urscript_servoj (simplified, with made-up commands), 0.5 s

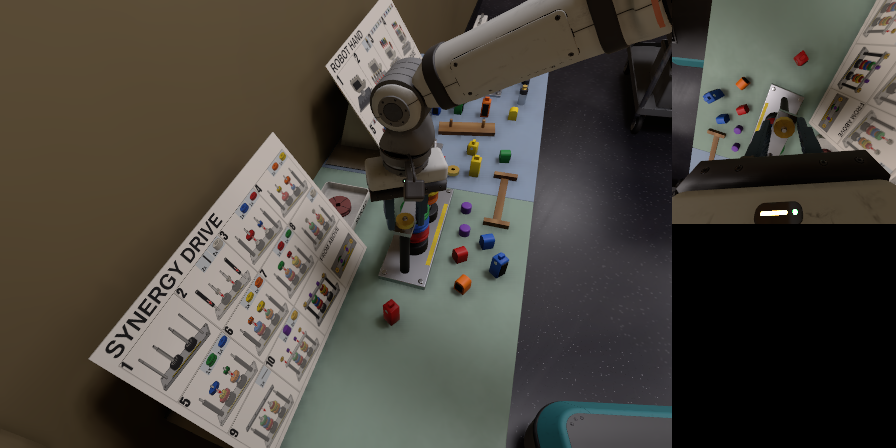R joints 23 36 86 0 58 -124, 609 -239 155, 0 0 -100, 98 19 0, 37. Torso joints 471. Camera 621 206 638, 15 -66 -73, -99 -9 -12
servoj([0.4097, 0.6270, 1.5030, -0.0035, 1.0140, -2.1650])
rq_move(169)
set_torso([0.471])

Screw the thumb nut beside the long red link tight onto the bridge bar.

servoj([0.4102, 0.6270, 1.5018, -0.0046, 1.0146, -2.7329])
rq_move(255)
